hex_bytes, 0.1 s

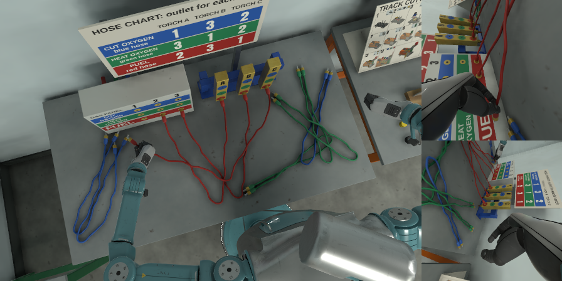R 563 1020 343, 13 76 63, -98 0 21, 10, tips 15 29 124, 15 65 125, 7 44 74. L -275 1207 205, -51 72 47, -66 1 -75, 0, tips 14 -39 126, 16 -56 126, 6 -44 64. Base. Camera 1274, 0 98 19, 100 0 0

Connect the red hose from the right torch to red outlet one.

800800800800800800E4F8008008008008008008008008007D382E7E88367F2850FFF7F484D8337F57B58348007FD7F1800800800
